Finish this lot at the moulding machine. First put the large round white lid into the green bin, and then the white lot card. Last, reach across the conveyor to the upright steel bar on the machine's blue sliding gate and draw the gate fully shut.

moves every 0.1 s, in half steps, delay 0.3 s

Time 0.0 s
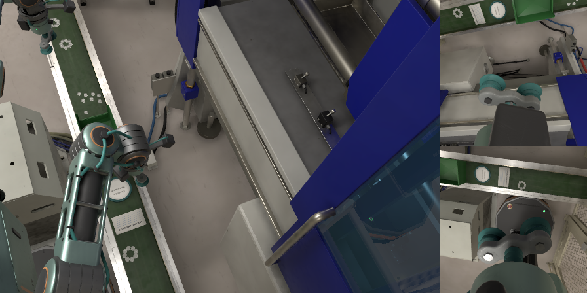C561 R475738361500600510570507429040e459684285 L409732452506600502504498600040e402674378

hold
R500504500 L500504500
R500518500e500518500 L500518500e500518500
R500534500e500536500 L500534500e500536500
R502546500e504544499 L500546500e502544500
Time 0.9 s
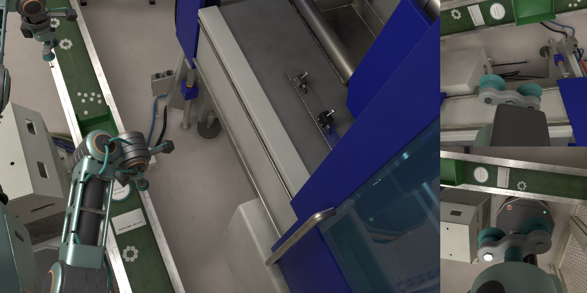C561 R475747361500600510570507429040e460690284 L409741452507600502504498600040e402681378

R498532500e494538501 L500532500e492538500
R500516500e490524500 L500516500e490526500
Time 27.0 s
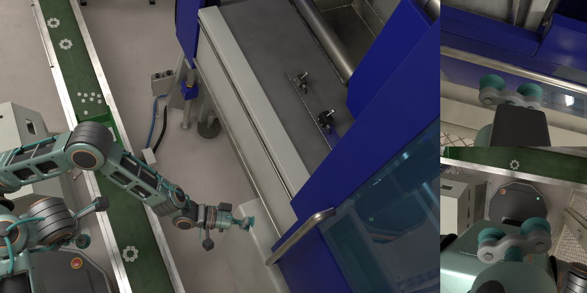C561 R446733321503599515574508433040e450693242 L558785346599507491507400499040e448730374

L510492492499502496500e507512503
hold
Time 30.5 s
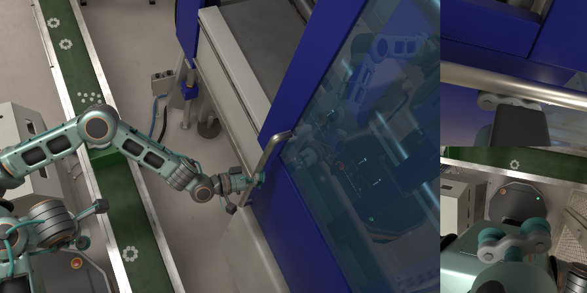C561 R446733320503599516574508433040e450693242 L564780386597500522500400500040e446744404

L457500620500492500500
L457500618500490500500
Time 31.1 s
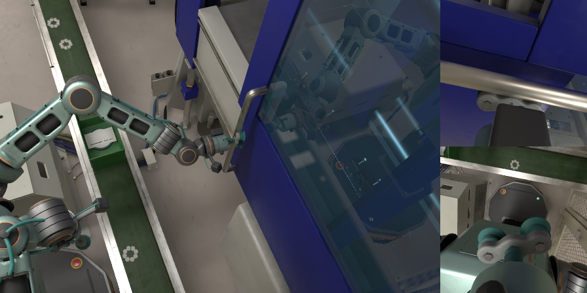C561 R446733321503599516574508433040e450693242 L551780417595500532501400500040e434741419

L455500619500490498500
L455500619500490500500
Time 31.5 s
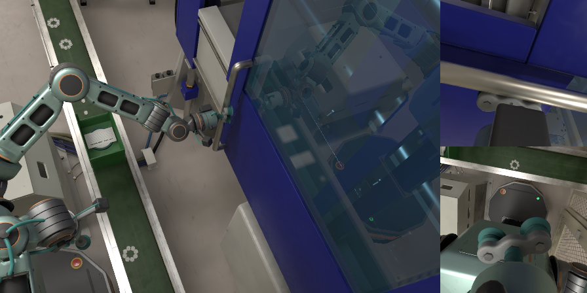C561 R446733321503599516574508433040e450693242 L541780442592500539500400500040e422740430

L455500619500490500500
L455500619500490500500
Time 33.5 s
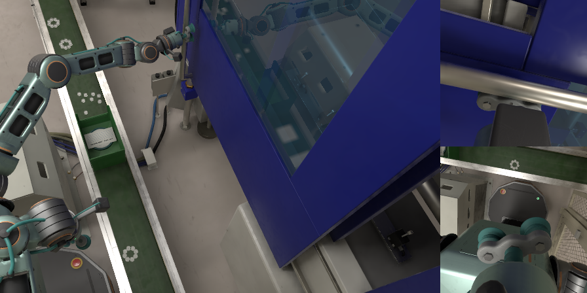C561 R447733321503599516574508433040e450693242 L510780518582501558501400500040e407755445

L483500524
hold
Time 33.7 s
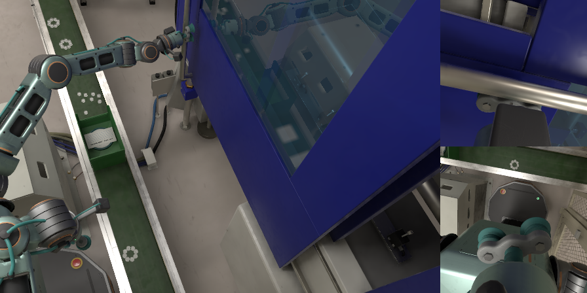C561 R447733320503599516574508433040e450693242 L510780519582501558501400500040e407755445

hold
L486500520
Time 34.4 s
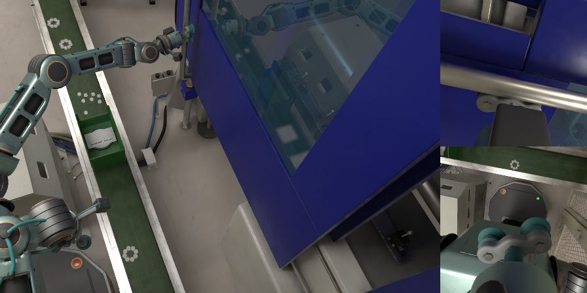C561 R447733321503599516574508433040e450693243 L509780518581500559500400500040e405754445

L445504447495500507500
L436508443490502512500
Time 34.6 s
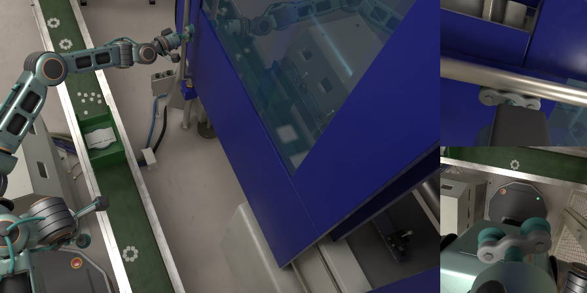C561 R446733322503599515574508433040e450693243 L507780515581501559500400500040e402751446

L432514446487502517500
L436518451486500520500e425464496
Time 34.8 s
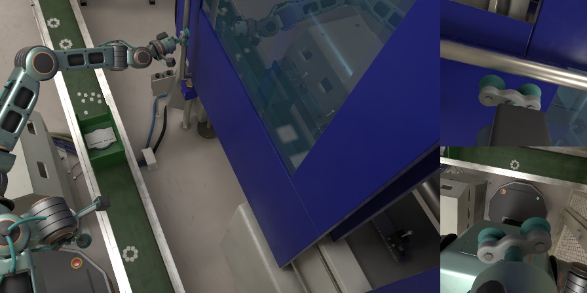C561 R446733321503599515574508433040e450693242 L501781509581503559503400502040e394746447

L450516462489500517500
L468510475492500512500
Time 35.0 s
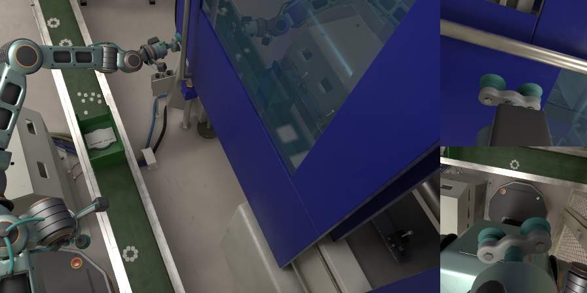C561 R446733321503599515574508433040e450693242 L493782503581511558509401506040e385742447

L483506487
L493502497
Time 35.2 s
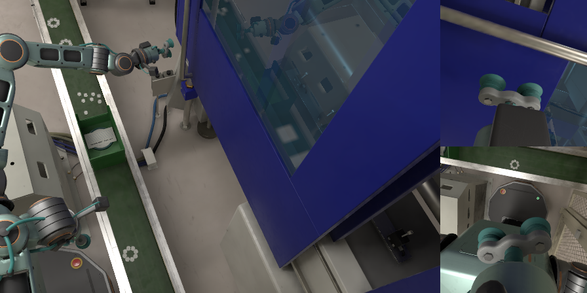C561 R446733321503599515574508433040e450693242 L488784498580518557515402510040e379739446

L498500500
hold
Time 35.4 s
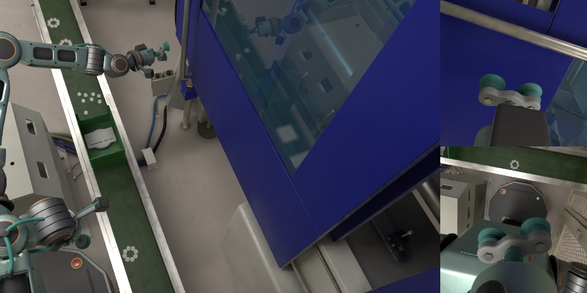C561 R446733321503599515574508433040e450693242 L486785497579521557517402512040e376739446

hold
hold
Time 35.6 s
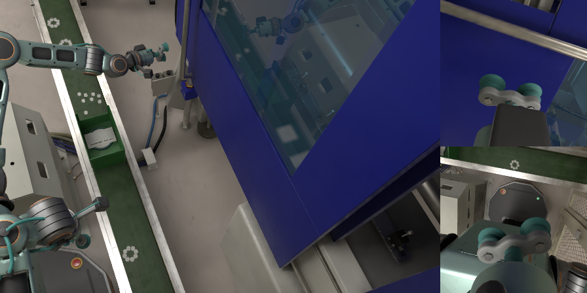C561 R446733321503599515574508433040e450693242 L486785497579521557518402512040e376738446

hold
hold
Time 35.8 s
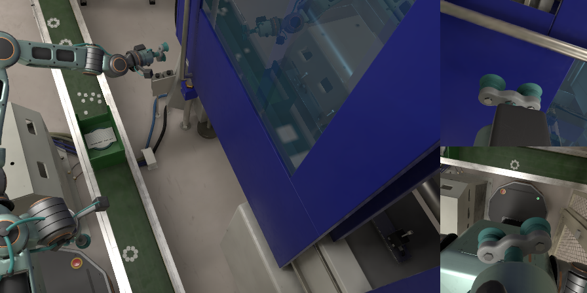C561 R446733321503599515574508433040e450693242 L486785497579521557518402512040e376738446

hold
hold
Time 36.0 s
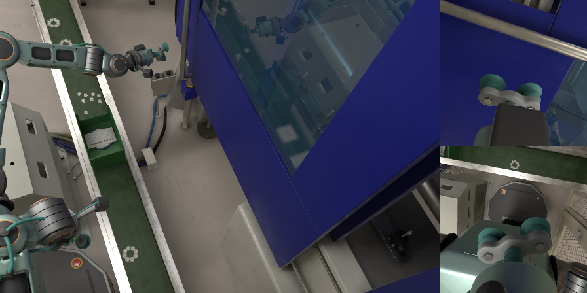C561 R446733321503599515574508433040e450693242 L486785497579521557518402512040e376738446

hold
hold
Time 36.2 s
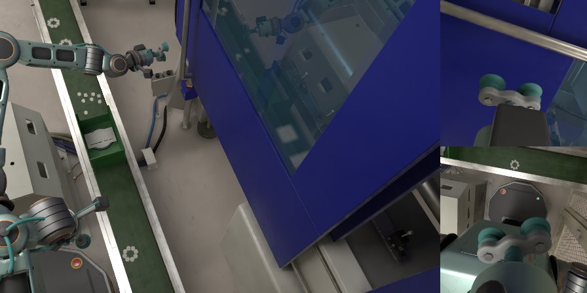C561 R446733321503599515574508433040e450693242 L486785497579521557518402512040e376738446

done
